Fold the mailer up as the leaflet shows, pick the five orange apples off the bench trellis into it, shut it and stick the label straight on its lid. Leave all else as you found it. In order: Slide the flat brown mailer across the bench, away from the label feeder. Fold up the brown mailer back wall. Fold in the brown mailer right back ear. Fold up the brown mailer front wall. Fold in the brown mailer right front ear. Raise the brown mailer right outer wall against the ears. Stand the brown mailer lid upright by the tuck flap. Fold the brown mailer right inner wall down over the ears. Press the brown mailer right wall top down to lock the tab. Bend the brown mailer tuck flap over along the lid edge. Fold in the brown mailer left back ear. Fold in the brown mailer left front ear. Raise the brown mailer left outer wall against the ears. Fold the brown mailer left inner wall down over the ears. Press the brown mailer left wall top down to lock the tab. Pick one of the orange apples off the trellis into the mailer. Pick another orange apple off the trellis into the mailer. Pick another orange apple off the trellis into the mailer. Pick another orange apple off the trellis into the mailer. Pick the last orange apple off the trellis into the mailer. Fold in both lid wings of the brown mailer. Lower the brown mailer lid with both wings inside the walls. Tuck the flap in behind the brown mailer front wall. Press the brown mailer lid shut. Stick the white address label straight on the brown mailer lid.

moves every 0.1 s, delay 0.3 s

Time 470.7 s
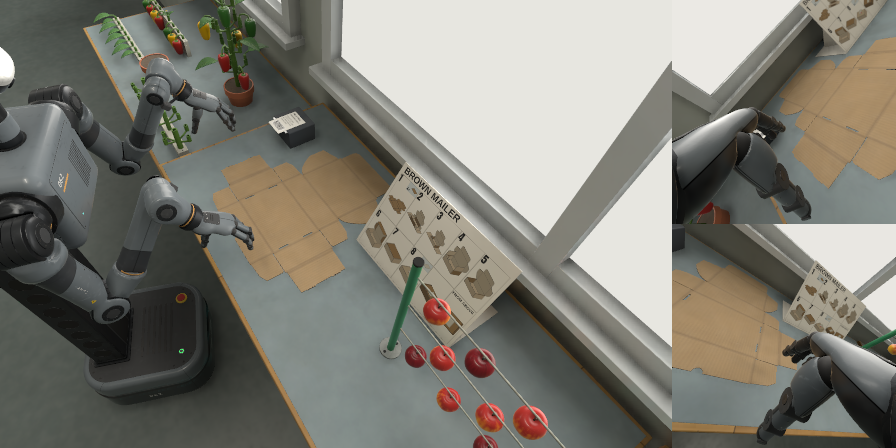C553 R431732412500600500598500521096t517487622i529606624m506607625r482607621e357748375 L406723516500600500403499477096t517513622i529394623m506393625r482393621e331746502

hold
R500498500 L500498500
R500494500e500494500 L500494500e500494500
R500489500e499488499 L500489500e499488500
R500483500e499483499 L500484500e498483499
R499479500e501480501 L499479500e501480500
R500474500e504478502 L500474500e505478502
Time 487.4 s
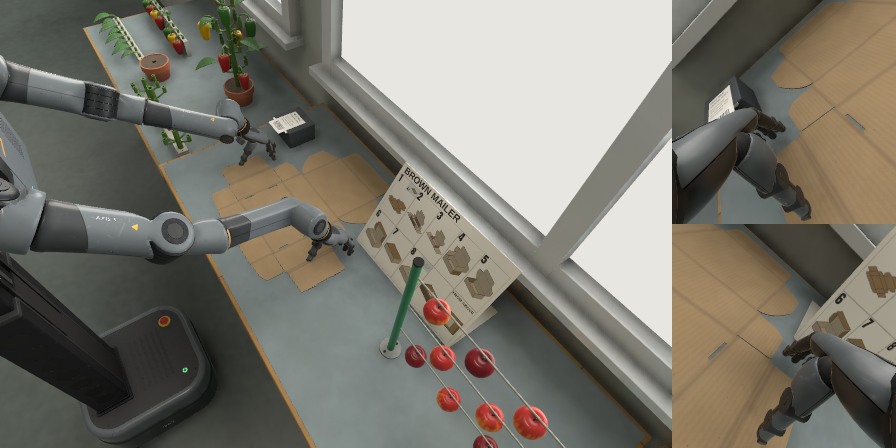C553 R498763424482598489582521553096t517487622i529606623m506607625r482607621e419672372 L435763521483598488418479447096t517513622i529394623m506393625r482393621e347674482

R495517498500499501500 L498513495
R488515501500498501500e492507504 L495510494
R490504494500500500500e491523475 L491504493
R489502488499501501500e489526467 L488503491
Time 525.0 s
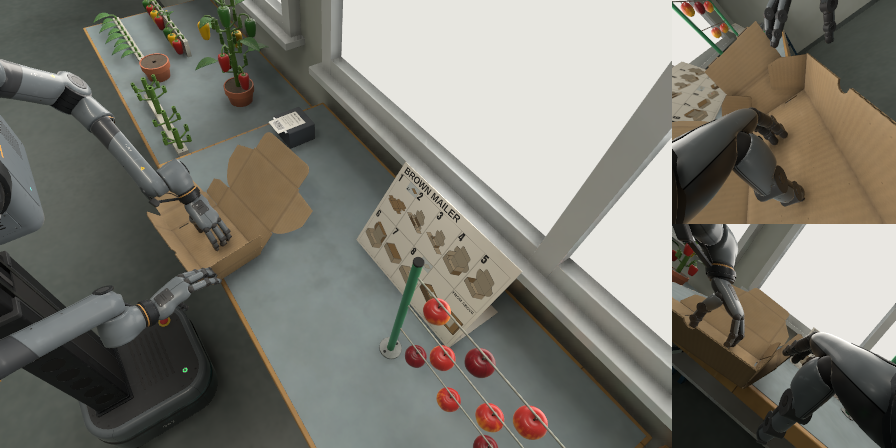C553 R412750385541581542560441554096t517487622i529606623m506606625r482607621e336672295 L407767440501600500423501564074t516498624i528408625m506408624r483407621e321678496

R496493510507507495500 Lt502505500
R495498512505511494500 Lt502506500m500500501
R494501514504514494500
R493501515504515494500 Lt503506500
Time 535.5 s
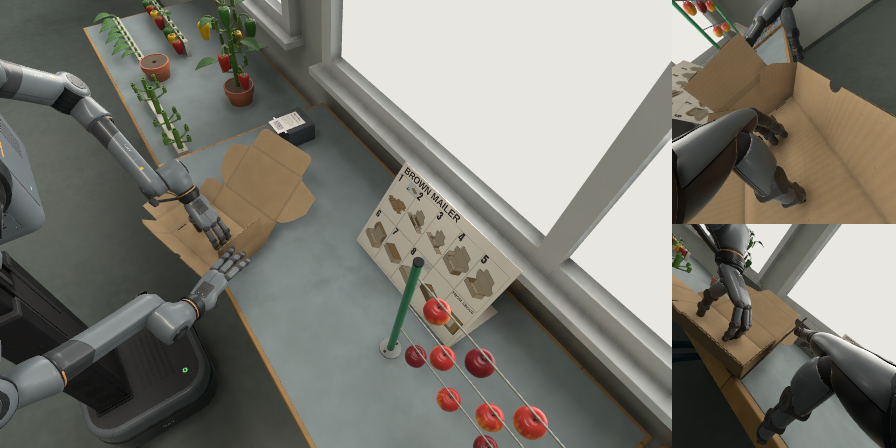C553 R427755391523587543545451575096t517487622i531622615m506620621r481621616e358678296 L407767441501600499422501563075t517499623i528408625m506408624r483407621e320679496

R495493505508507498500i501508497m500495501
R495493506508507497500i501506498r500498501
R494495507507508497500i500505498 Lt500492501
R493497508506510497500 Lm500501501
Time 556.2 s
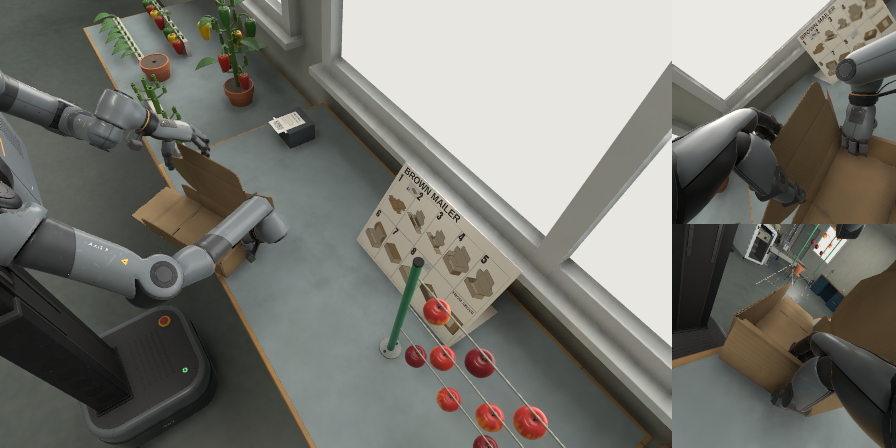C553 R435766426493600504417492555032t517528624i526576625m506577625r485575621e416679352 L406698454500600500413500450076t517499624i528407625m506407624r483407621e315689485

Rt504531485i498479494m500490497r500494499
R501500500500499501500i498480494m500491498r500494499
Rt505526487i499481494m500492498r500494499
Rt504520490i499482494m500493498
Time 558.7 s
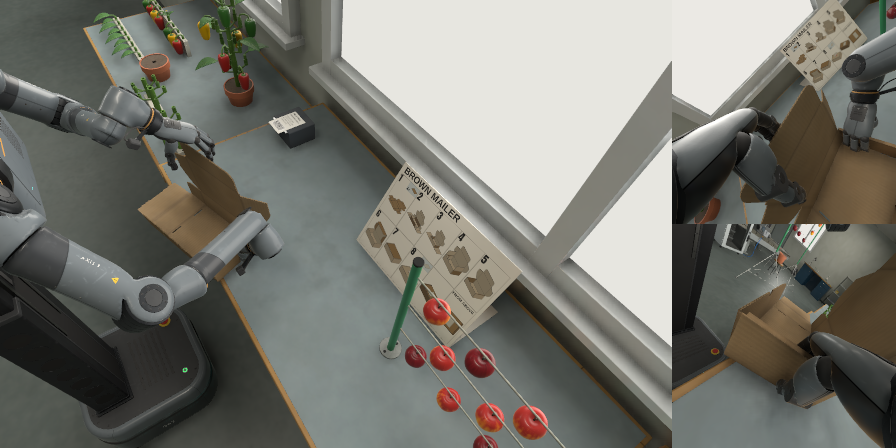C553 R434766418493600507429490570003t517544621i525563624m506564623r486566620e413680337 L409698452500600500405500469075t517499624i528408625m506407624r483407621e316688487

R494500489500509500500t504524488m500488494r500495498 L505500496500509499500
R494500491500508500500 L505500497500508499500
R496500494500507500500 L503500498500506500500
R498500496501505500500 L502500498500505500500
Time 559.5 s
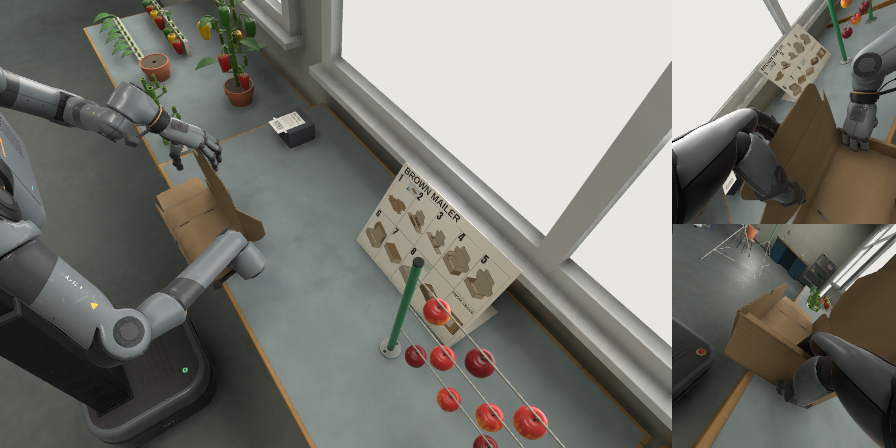C553 R430766411495599509446490583003t516544621i525563624m506564623r486565620e407679323 L413698450500600500401500490075t517499624i528408625m506407624r483407621e317686490

hold
Rt505523489i499482493
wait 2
R499498501499500500500t502512495i499490497m500494497r500498499 L501500505500497498500t500496500i500505500m500506500r500505500
R498497502t499500500i500499500m500499500r500500501 L502500511501494496500t500490500i499510500m500511500r501511500
R498497502500499500500t500499500i500501500m500501500r500501500 L501501513501493495500t500489500i499511500m500512500r501512500
R498497501t500499500i500501500m500502500r500502500 L501501512501493494500t500490500i499511500m500511500r501511500
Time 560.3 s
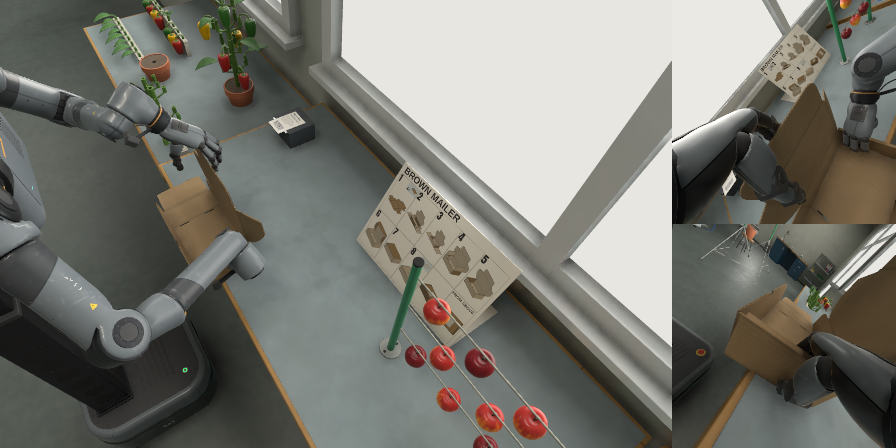C553 R430766411495600508446490583003t517543621i525563624m506564623r486565620e407679323 L413698450502600500401502488074t517498624i528409625m506408624r483408621e316686490

R498496501499499499500t500499500i500502500m500502500r500503499 L503500509501492494500t500492500i500499500m500505500r500505500
R499493501t500498500i500502500m500503500r500503500 L505499505502492493500t500498500m500504500r500504500
R500483500499501499500t500484501i501510500m500509501r499509501 L508497500503493491500t500498500
R500472499499503499500t500475501i501515500m500515501r499514501 L509496497503493489500i500503500m500501500
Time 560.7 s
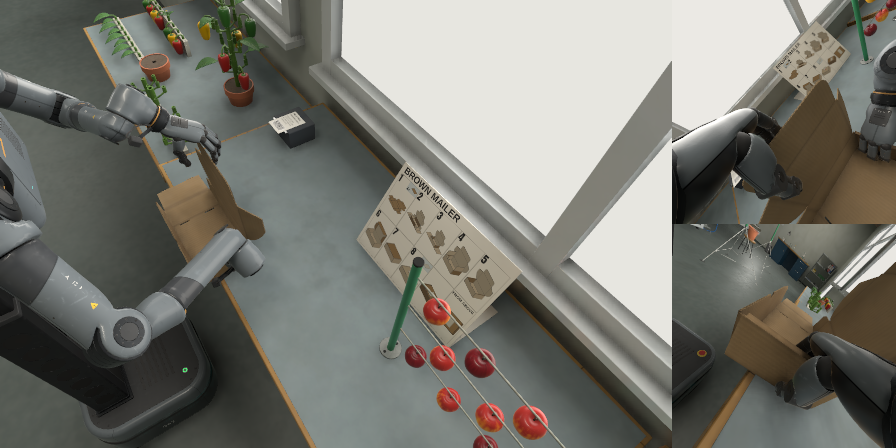C553 R429765412495600507444491583009t516541622i525566624m506566623r486567620e408679323 L414698456510600502403510477049t517486624i527420625m506421624r485421621e312687489

R500468498498504499500t500477501i501514500m500514501r499513501 L509496495503492489500t501487498i499511499m500503499
R500469496498504499500i501507500m500508501r499507500 L508496494503493490500t502473494i498519498m500508499
R498475490498503499500i500501500m500501500r500501500 L506498496502496494500t503467491i498521496m500510498
R497482483497503499500m500498500r500498500 Lt499509501i500498500m500498501
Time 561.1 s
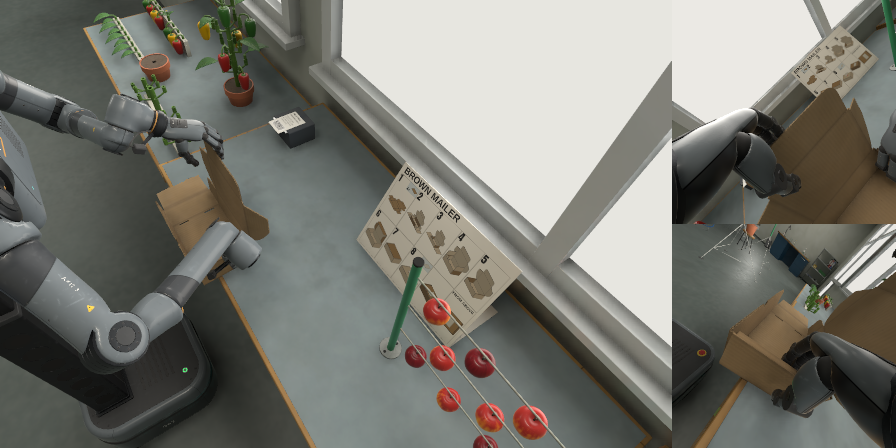C553 R429754412497600506447494585042t516520623i526579624m506579624r484580621e409674318 L419697455524597509409525466045t517483624i527420625m506423624r485423621e312689486

R497493480496503499500t501499501
R497501482497503499500 Lt498524505
R498507490
R499511497
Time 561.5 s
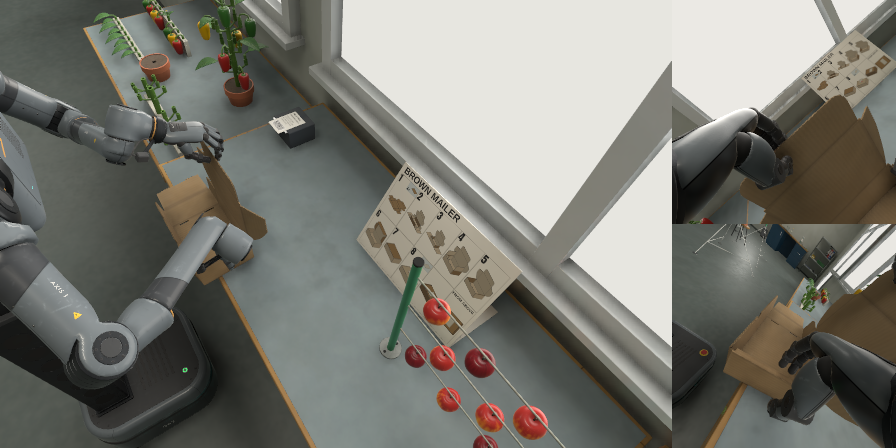C553 R428746405499600501451499587049t516514623i527580624m506580624r484580621e408668310 L420696455528595511412530464030t517473622i526428624m506426624r485423621e313690484

R499513500
R500514499
R499514497
Ri500502502 Li500500501
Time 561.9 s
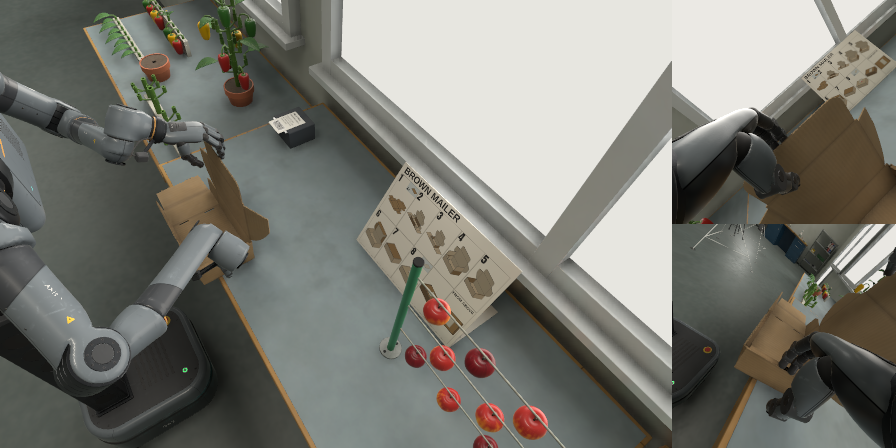C553 R428749403500600502453499588048t517514624i526578624m506580624r484580621e407668309 L420696455528595511412530464043t517483623i526424624m506424625r485423621e313690484

Ri500503502
hold
R499508495i500505502 Li500501500
R499501495
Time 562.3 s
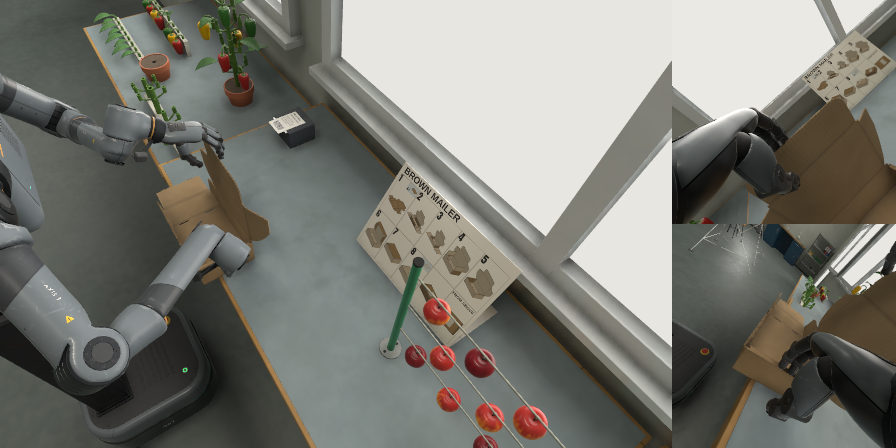C553 R428749404499600503453497588047t517514624i526577624m506579624r484580621e406669310 L420696454528595511412531464043t517483623i526423625m506424625r485423621e313690484

R498491497
R498483501i500503500
R494484511499503499500i500500499 L499499500500500499500
R488493521500506499500i500498499
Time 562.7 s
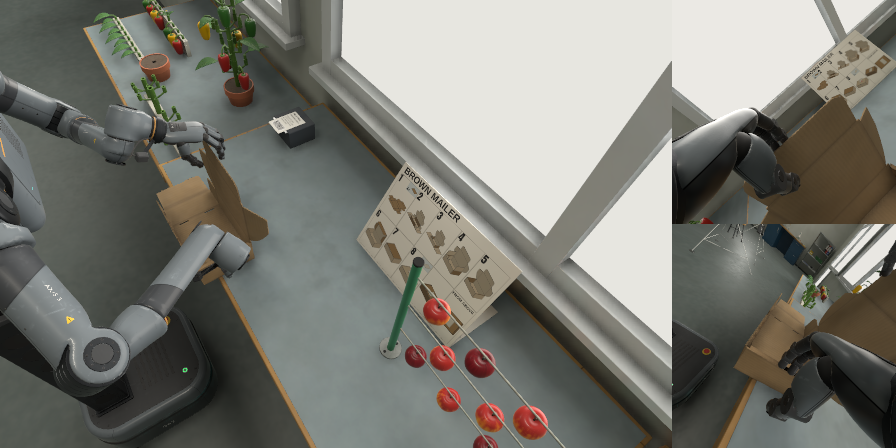C553 R427747403499600501453499588050t517514624i527581626m506580624r484580621e406667308 L421696455528595511412530464043t517483623i526424625m506424625r485423621e313690484

R483497531500509500500
R480498538500510500500
R479499539501511500500
R481503535501510500500 L500500500
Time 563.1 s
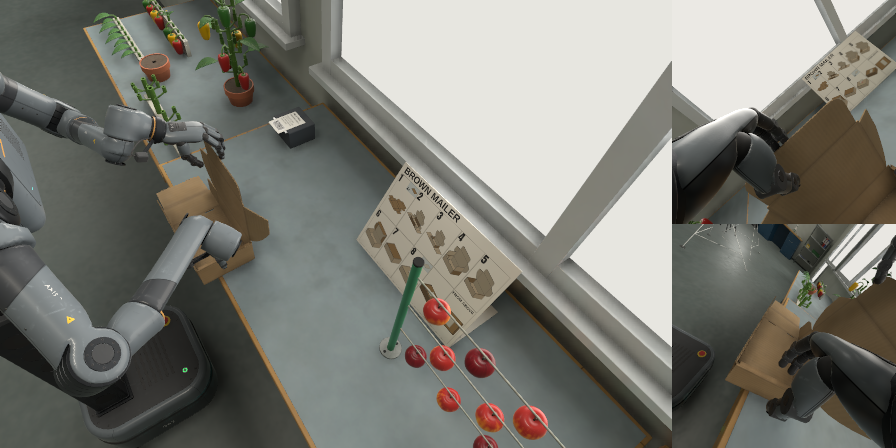C553 R423743411499600500460499592049t517514624i527580625m506580624r484580621e406670310 L420696455529595511412531464043t517483623i526424625m506424625r485423621e313690484

R486515525501507500500
R492528515501504499500
R496539506
R499543501
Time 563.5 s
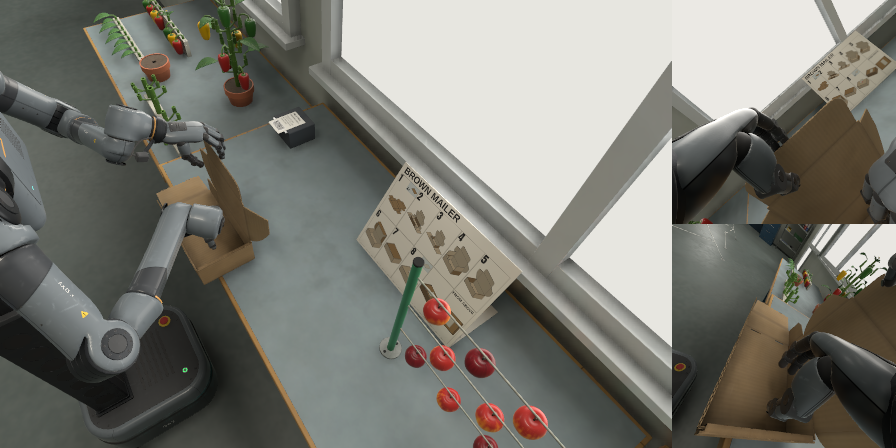C553 R415745426499600501474499596049t517514624i527580625m506580624r484580621e403680319 L420696455529595511412531464043t517483623i526424625m506424625r485423621e313690484

R501538499
R500530499
R500522500
R500518500
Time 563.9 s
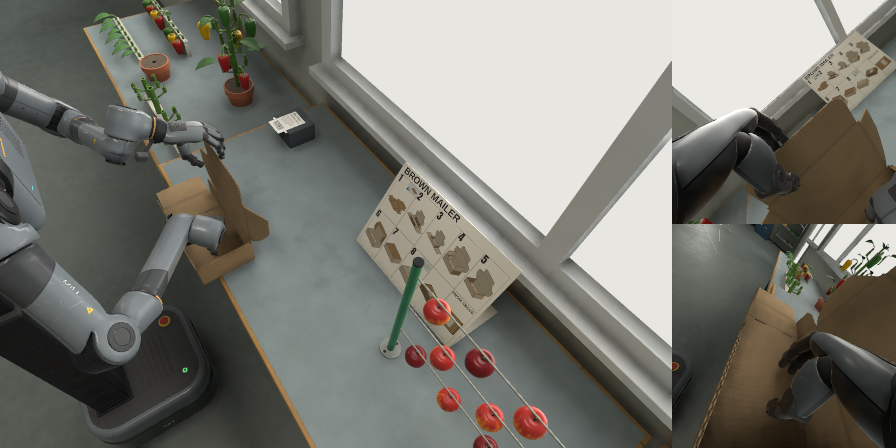C553 R414763427500600501475499597049t517514624i527580625m506580624r484580621e400685324 L420696455529595511412531464043t517483623i526424625m506424625r485423621e313690484

R500511500
Rt499502500
hold
Rt499503500
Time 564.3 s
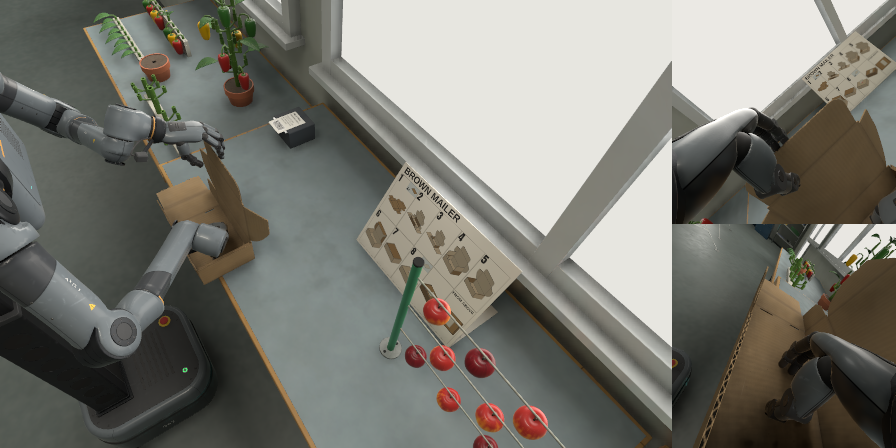C553 R414768428501600501475499597051t517512624i527580625m506580624r484580621e399687327 L420696454529595511412531464043t517483623i526424625m506424625r485423621e313690484

hold
R500510497501500501500t499504500
Rt499504500 L502500501
L503501502e502497503
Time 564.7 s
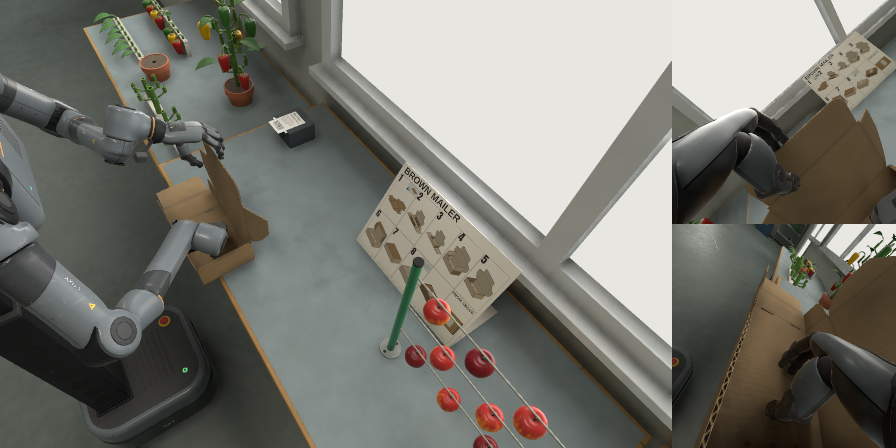C553 R414768428501600501475500597051t517512623i527580625m506580624r484580621e399687327 L420696454529595511412531464043t517483623i526424625m506424625r485423621e312690484

Rt499505500
Ri500499500
hold
Rt499506500 L502500500
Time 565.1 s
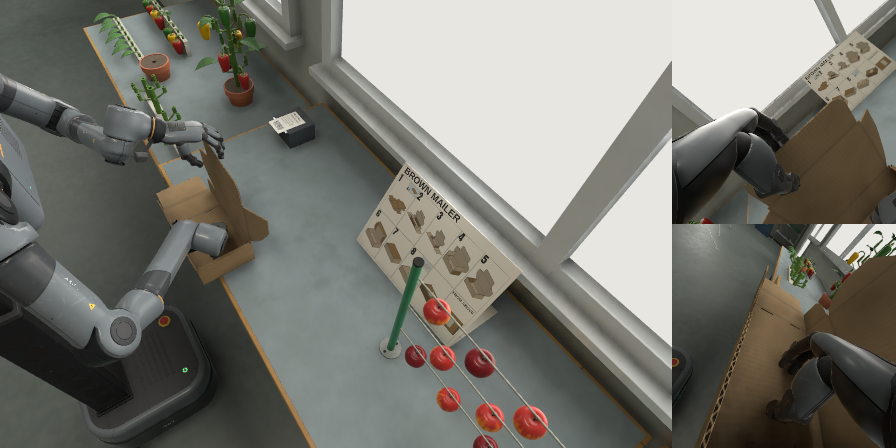C553 R414768428500600501475500597051t517512623i527580625m506580624r484580621e399687327 L420696455529595511412531464043t517483623i526424625m506424625r485423621e313690485

Lt500495500i499506500m500505500r500505500
Rt499507500 L501501501
L501502501501500500500t500495500i499506500m500505500r500505500
L500502501501500499500t500496500i499507499m500505500r500505500
L500502501t500496500i499507499m500505500r500505500
Rt499508500i500498500 L500503500500500499500t500496500i499506500m500505500r500505500
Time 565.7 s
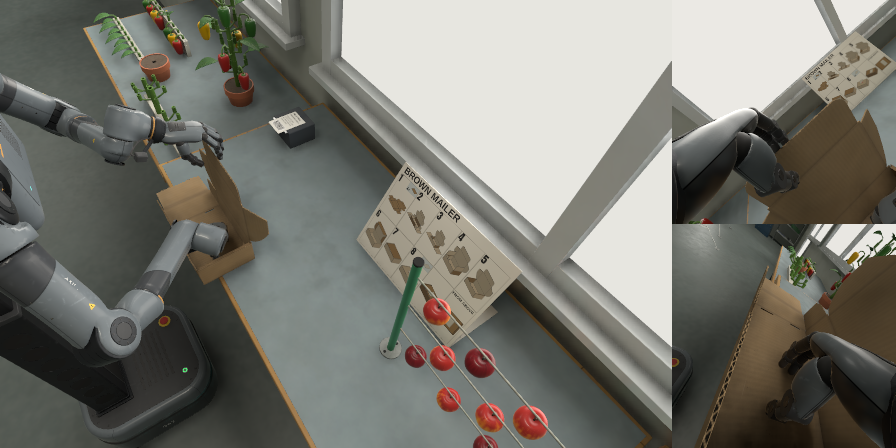C553 R414768428500600500475500597051t517512623i527580625m506580624r484580621e399687327 L420696455529595512412532464034t517479623i526429625m506428625r485428621e313690485

Lt500496500i500505500m500505500r500505500
L500502501t500496500i500505500m500505500r500505500
Rt499509500 L500503501501500498500t500496500i499506500m500505500r500505500
L501503501502500496500t500496500i499506500m500505500r500505500
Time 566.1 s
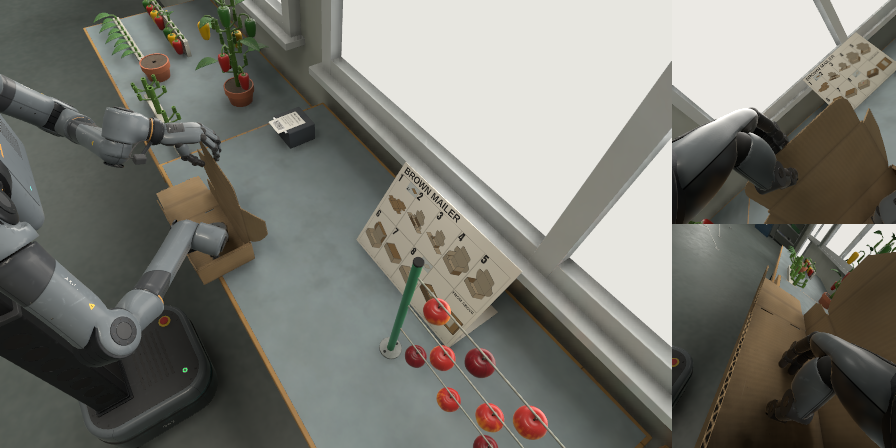C553 R414768428500600500475500597051t517512624i527580625m506580624r484580621e399687327 L419696454531594512413533464023t517475624i525436625m506434625r486434621e311690485

L502504502503500493500t500495500i500502500m500505500r500505500
L503505503504500489500t500495500i500499500m500505500r500505500
L504507503505500486500t500495500m500505500r500506500
Ri500497500 L505509503505500485500t500495500i500499500m500506500r500506500
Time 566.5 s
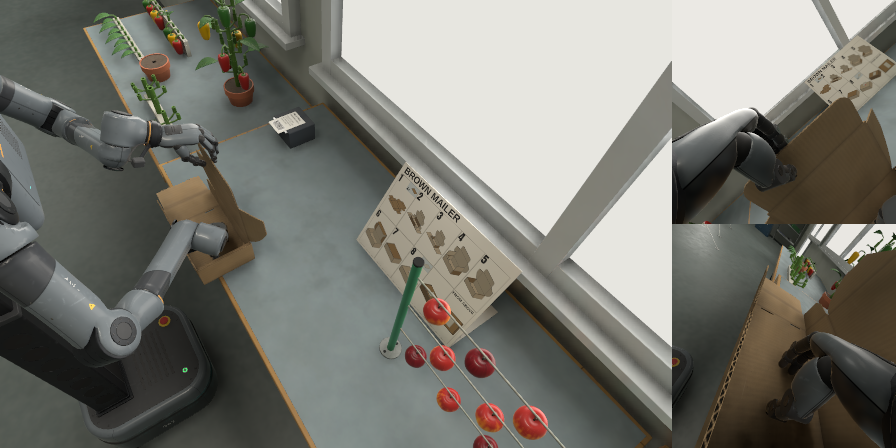C553 R414768428500600500475500597050t517513624i527580625m506580624r484580621e399687327 L419697455537592515415540465013t517470624i525442625m506440625r486440621e308690485

Rt499509499 L506511505505500485500t500495500m500506500r500506500
L508514506506500485500t500495500e489500500
L509519507506500485500t501487495i499511496m500503497
Rt499509500 L510525507505500486500t503474488i498523491m500507495
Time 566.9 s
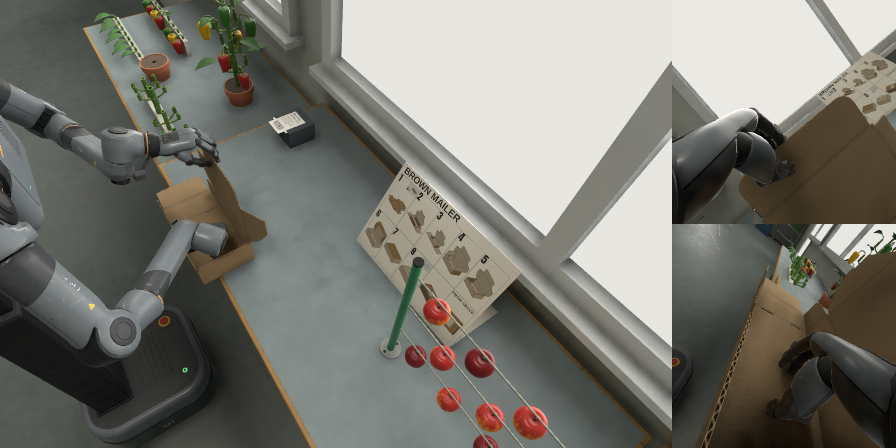C553 R414768428500600500475500597050t517513624i527580625m506580624r484580621e399687327 L421699456556580523426560469005t517464624i525438625m506447625r487447621e301691484

L510531507505500487500t505466480i497531486m500512492r501507496
R501510499t500509500 L510534507506501488500t505471484i498525489m500515492r501510495
L509538506505501489500t505472484i498523490m500514493r501508496
L508538506503500490500
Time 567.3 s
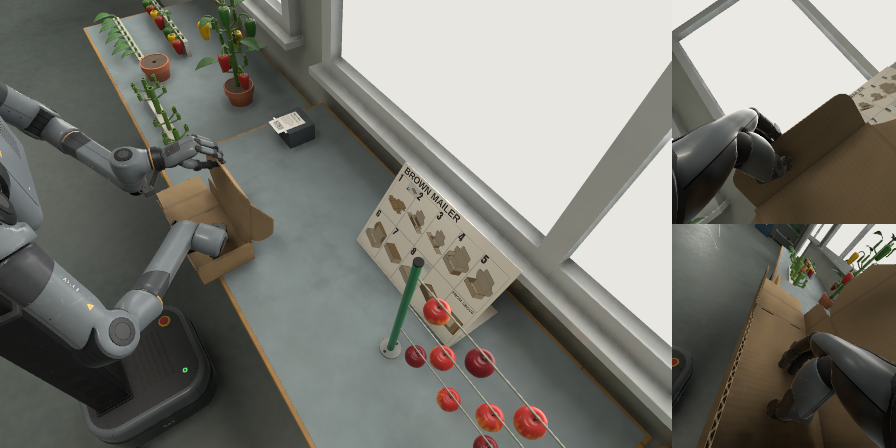C553 R414768427501600501475500597049t516513624i526579625m506580624r484580621e399687327 L424705458572562530443578475000t517455620i525441624m506444625r487446622e299692483

L507535505503500491500t506469481i498519491m500513493r501507497
Rt500509499i500499500 L505534504503501492500t506469482i498520491m500515493
L502530502501501496500
Rt501509499 L500522501
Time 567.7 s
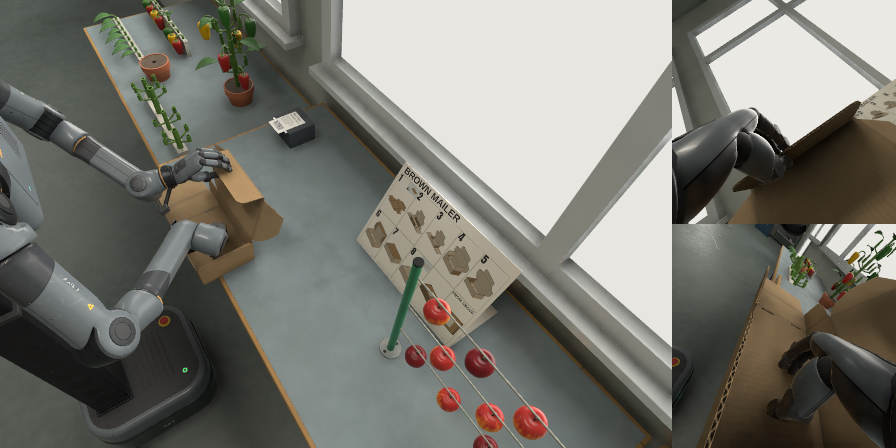C553 R414768427501600500475500597049t516514624i526579625m506580624r484580621e399687327 L427715460583544535459590483000t516458622i524443624m506442625r487445622e304692483

L499517499497501504500
Ri500500501
Rt501510500
L496509497495501508500t503484493i499512496m500509497r500505498
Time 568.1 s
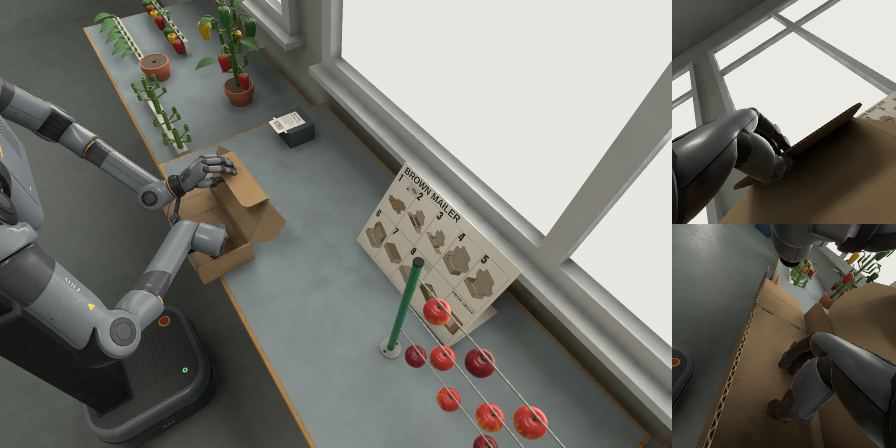C553 R414768427500600501475500597049t516514623i526579625m506580624r484580621e399687327 L429719462586536536467593487000t516457621i525441625m506440626r487442623e308692482

Ri500501500 L493501495493501512500t500501500i500501500m500501500r500501500
L489492492492500516500i500499500m500499500r500499500
L487482490492500518500t500502500i500500499m500499499r500499500e474500500
L486475492492501518500t500501500i500500499m500499499r500499499
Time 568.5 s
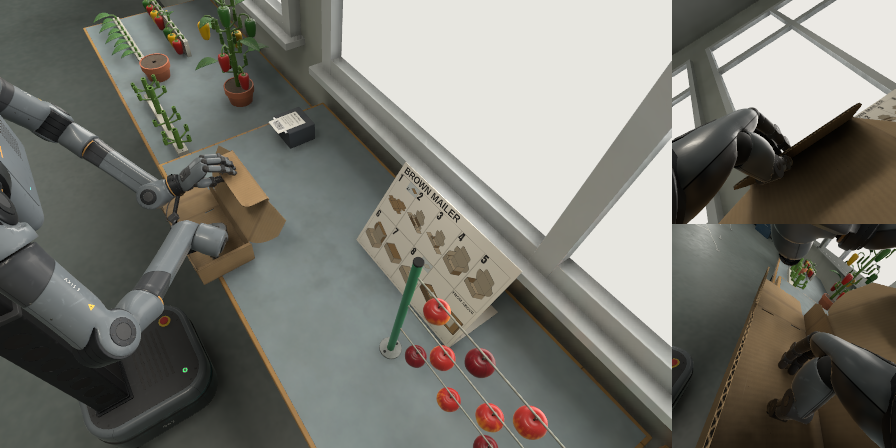C553 R414768427500600501475499597049t516514624i526578625m506580624r484580621e399687327 L427718461584542535461591484002t516458622i525439625m506439627r486441623e305692483

Ri500501499 L485474496493501517500t500502499i500499499m500498499r500498499
L479476503494502515500t500510501i501493500m500493500r499492499
L472479512494503513500t500517502i501487500m500489499r499487499
L468485519495504514500t500521502i502484500m500486499r498484499e470476524
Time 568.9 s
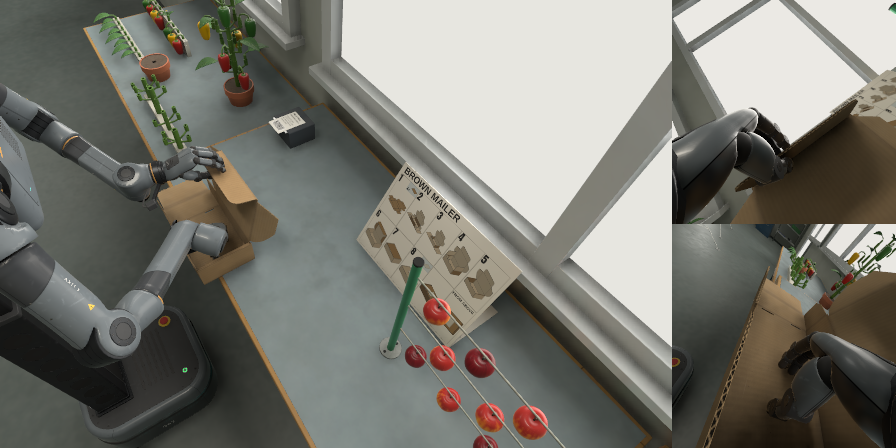C553 R414768427500600500475500597048t517514624i526579625m506580624r484580621e399687327 L420709457570565529440576476007t516460622i525438625m506437626r486439623e294692482

Rt500508499 L468491524496505517500t500522501i502483500m500485499r499488499e474466532
Rt500507499 L473501530496508522500t500521500i502483500m500484499r499484499e481456539
Ri500500501 L477513537496510528500t500520500i502483500m500483500r499484500e490443545
Rt500507500 L479521541496512532500t501519500i502483500m500482500r498480500
